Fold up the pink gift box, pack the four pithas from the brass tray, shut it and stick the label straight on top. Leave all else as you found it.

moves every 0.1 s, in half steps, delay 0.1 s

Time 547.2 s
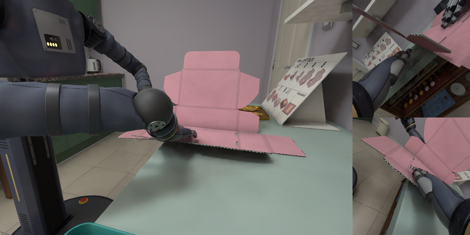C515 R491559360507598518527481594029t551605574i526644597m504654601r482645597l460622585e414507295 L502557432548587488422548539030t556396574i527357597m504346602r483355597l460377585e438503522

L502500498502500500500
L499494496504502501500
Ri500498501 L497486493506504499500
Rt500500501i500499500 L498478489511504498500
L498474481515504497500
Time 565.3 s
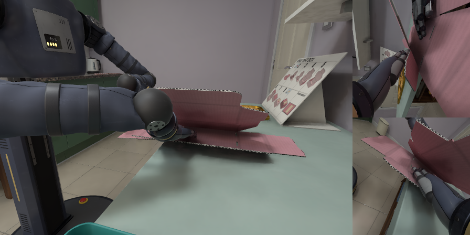C515 R491559360507598518527481594029t552605575i527643597m504654601r482645597l460622585e414506295 L494547416549577541419524553028t550394575i527357597m504346602r483355597l460377585e456516490

Rt501500499m500470523 Lt507504500
Rt501500499 Lt512505499
Lt515506499
Lt511504500
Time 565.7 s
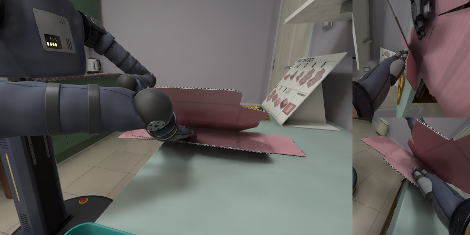C515 R491559360507598518527481594028t552605574i527643597m505654601r482645597l460622585e414506295 L494547416549577541419524554030t550396574i527357597m504346602r483355597l460377585e456516490

Rt499500500 Lt516505499
Lt511504500
Lt510503500
Lt510503500
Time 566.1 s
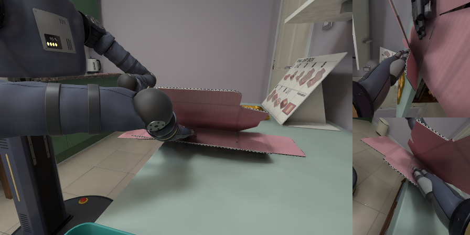C515 R491559360507598518527481594028t550605574i527643597m505654602r482645597l460622585e414506295 L494547416549577540419523553030t551396574i527357597m504346602r483355597l460377585e456516490

Rt501500500
Lt513504500
Lt512503500
Rm499471522 Lt513504500
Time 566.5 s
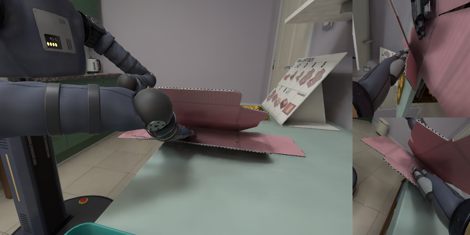C515 R491559360507598518527481594028t551605574i527643597m504654602r482645597l460622585e414506295 L494547416549577541419523554030t551396574i527357597m504346602r483355597l460377585e456516490

Ri500499501 Lt512504500
Lt511504500
hold
Lt512504500
Lt513504500
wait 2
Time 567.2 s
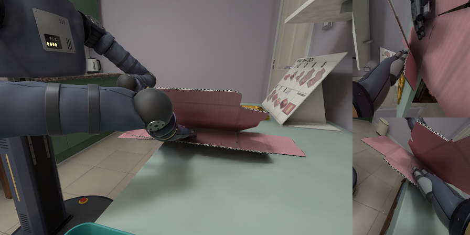C515 R491559360507598518527481594028t551605574i527643597m504654601r482645597l460622585e414506295 L493547416549577541419524554028t550395574i527357597m504346602r483355597l460377585e456516490

Lt517507499
Rm500472522 Lt518507498
Ri500500501
hold
Lt518507498
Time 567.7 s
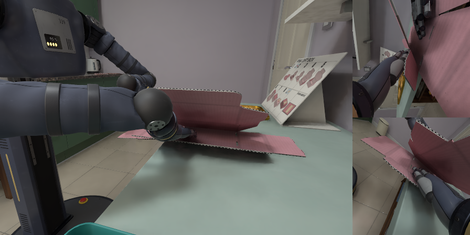C515 R491559360507598518527481594029t551605574i527644597m504654601r482645597l460622585e414506295 L494547416549577541419524553029t551395574i527357597m504346602r483355597l460377585e456516490

Lt517507499
Lt519508499
hold
Lt513505500
Lt516506499
Ri500499500m500473522 Lt510504501
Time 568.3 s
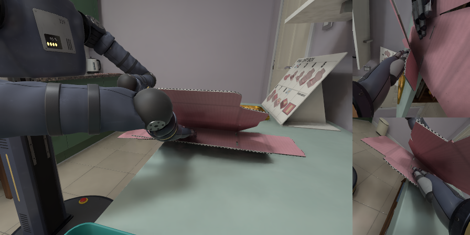C515 R491559360507598518527481594029t551605574i527644597m504654601r482645597l460622585e414506295 L494547416549577541419524553030t553396574i527357597m504346602r483355597l460377585e456516490

Lt514505500
Ri500499500 Lt508503501
Ri500500499 Lt511504500
Lt509504501
Ri500500498 Lt509503501
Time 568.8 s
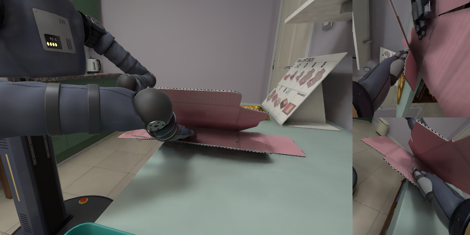C515 R491559360507598518527481594028t551605574i527643598m504654601r482645597l460622585e414506295 L494547416549577541419524554029t551396574i527357597m504346602r483355597l460377585e456516490

Ri501500498m500472522 Lt508503501
Ri501500498 Lt507503501
Ri501501497 Lt505502501
Ri501502496
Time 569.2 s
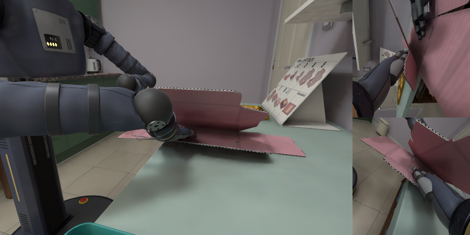C515 R491559360507598518527481594028t551605574i527643597m504654601r482645597l460622585e414506295 L493547416549577541419524554029t549395575i527357597m504346602r483355597l460377585e456516490

Ri501503495
Ri501503494 Lt503501501
Ri501503493
Ri500503493 L507508504498502502500t502500501
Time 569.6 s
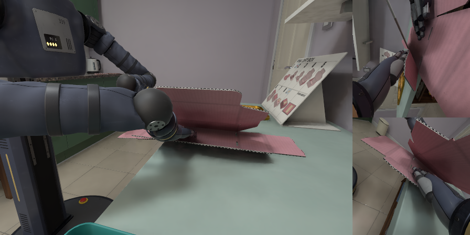C515 R491559360507598518527481594029t551605574i527645596m504654601r482645597l460622585e414506295 L493547415550577541419523554028t547395575i527357597m504346602r483355597l460377585e456516490

Ri500501499 L512504513487506501500t504501501
Ri499498503 L516500520481508502500t503501500
Rt499500501i499498504 L518498524479508502500t504501500
Ri499496505 L518500524477508501500t504501499
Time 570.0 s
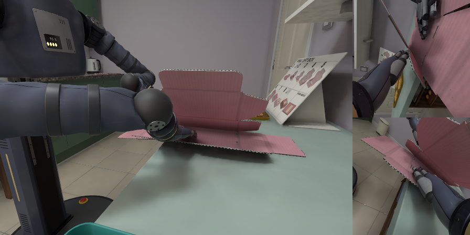C515 R491559360507598518527481594030t551605574i527646594m504654601r482645597l460622585e414506295 L495547418551581530422528555029t549395575i527357597m504346602r483355597l460377585e454514497

Ri500496505m500471523 L516502524475508501500t503501499
Rt501500500i500499500 L516506524475508501500
Rt501500500i500496504 L515510526477508501500t500499500
Ri500500499 L514510521482506500500t504500500
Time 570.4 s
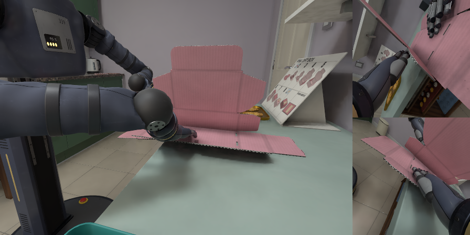C515 R491559360507598518527481594029t551605575i527644597m504654601r482645597l460622585e414506295 L498547422551585512425538554029t551395574i527357597m504346602r483355597l460377585e449509509

Rt500500499 L510510512487504501500
Ri500501498 L507510507489504502500t503501500
Ri500500498 L509510508490502500500
Ri500500498 L510510512490500500500t502501500
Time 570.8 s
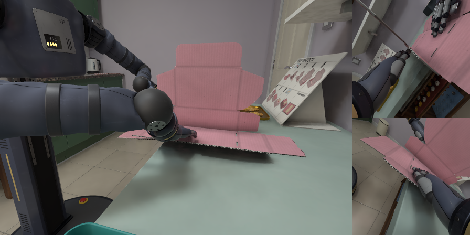C515 R491559360507598518527481594028t551605574i527643597m505654601r482645597l460622585e414506295 L499549425551586502426543552030t555396574i527357597m504346602r483355597l460377585e445505516

Ri500500497 L507510514491500502500t501500500
Rt499500500i500501496 L505512513491498502500
Ri500499498 L505514513491496502500t499500500
Ri500500499 L506514511493496503500t501500500
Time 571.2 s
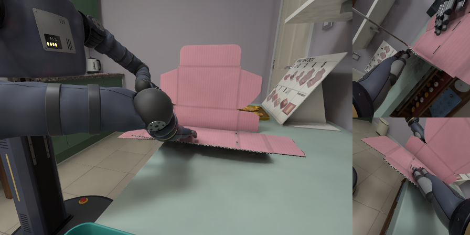C515 R491559360507598518527481594029t551605574i527643595m505654601r482645597l460622585e414506295 L500551428550586496425545548030t557396574i527357597m504346602r483355597l460377585e442504519

Rt501500500i500501500 L506512511493498503500t499499500e496492509
Ri500501501 L504514511493498503500t500499500
Ri500500502 L506514509493498503500
L505512505493498503500t501500500
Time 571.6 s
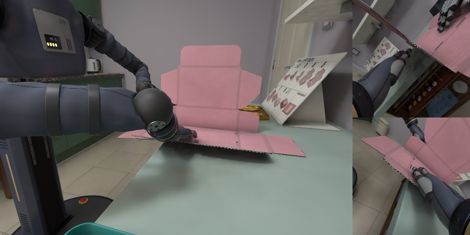C515 R491559360507598518527481594029t551605574i527645595m505654601r482645597l460622585e414507295 L500553430549587492424547545030t557396574i527357597m504346602r483355597l460377585e441503521

L504508503t499499500
Ri500499501 L504504501
Lt501500500
Lt499500500
hold
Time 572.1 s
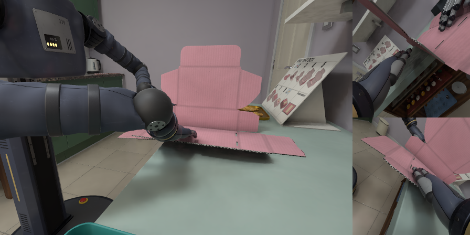C515 R491559360507598518527481594029t551605574i527644596m505654601r482645597l460622585e414507295 L501554431548587491423547543030t557396574i527357597m504346602r483355597l460377585e440503522

hold
Ri500499501 L503498496502500500500
Rt499500501 L502490490506502499500
L500482482513504497500
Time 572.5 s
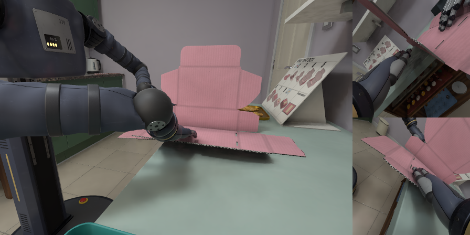C515 R491559360507598518527481594029t551605574i527644596m505654601r482645597l460622585e414507295 L501554431548587491423547543030t556396574i527357597m504346602r483355597l460377585e440503522

L499480475517506495500
Ri500499502m499471523 L497482473519504498500
Rt501500500 L495484473521500498500
L494488470523496499500t499500500
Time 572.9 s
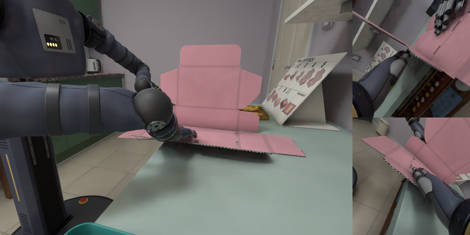C515 R491559360507598518527481594029t551605575i527644596m504654601r482645597l460622585e414507295 L500549426551586500426544551030t555396574i527357597m504346602r483355597l460377585e444504518

Rt501500499i501500500 L492492472525494499500
L491496474524494501500e533522448
Rm500470523 L491500474524492501500t502500500
L493504474525492499500
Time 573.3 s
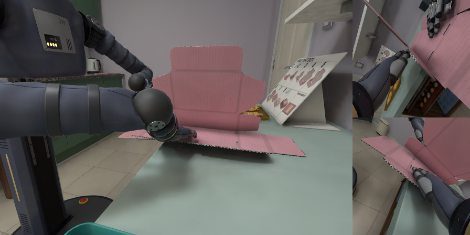C515 R491559360507598518527481594029t551605574i527644596m504654601r482645597l460622585e414507295 L497547421551584516424535555029t552396574i527357597m504346602r483355597l460377585e450509508

L493508474525492499500t502500500
L492508478522492501500t504501500
Rt499500500 L493510482518492500500t505502500
L497510485514494501500t505501500
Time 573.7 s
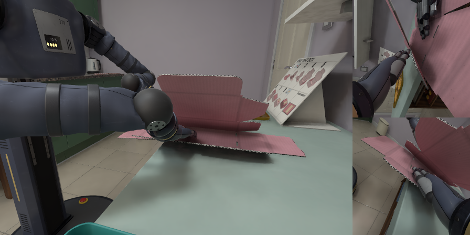C515 R491559360507598518527481594029t552605574i527644596m504654601r482645597l460622585e414507295 L495547417550580534421527555028t551395575i527357597m504346602r483355597l460377585e454515496

Ri499500500 L500510490512498502500
L502510492508500502500
Lt511504499
Ri500499501 Lt511504499
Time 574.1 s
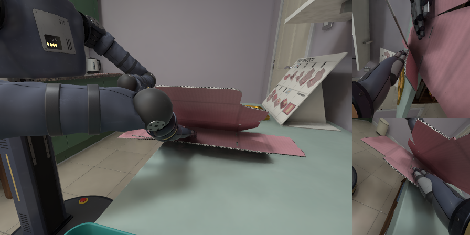C515 R491559360507598518527481594029t550605574i527644596m504654601r482645597l460622585e414507295 L494547416550577540420524554027t548393575i527357597m504346602r483355597l460377585e455517490

Lt513504499
Lt513504499
Lt514505499
hold
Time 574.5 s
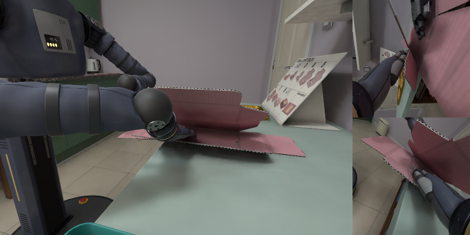C515 R491559360507598518527481594029t550605574i527644596m504654601r482645597l460622585e414507295 L494547416550577540419524554027t548394575i527357597m504346602r483355597l460377585e455517490

hold
Lt516506498
Rt500500501 Lt518506498
Lt519507498
Lt520507498
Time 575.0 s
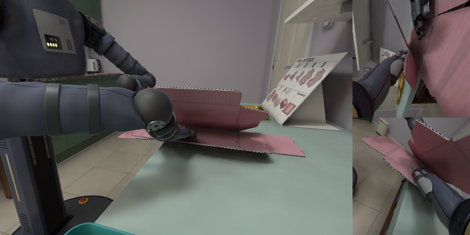C515 R491559360507598518527481594029t551605574i527644596m504654601r482645597l460622585e414507295 L494547416550577540419524554028t549395574i527357597m504346602r483355597l460377585e455517490

Lt520507498
Rt501500500 Lt520508498
Rt499500500 Lt520508498
Rt500500499i500499501 Lt521508498
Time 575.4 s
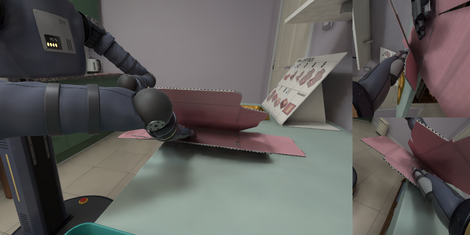C515 R491559360507598518527481594029t551605575i527644596m504654601r482645597l460622585e414507295 L494547416550577540419524554028t551395574i527357597m504346602r483355597l460377585e455517490

Rt501500499m500471522 Lt518508498
Lt519508498
Rt501500500i500499501 Lt521509498
Lt520508498
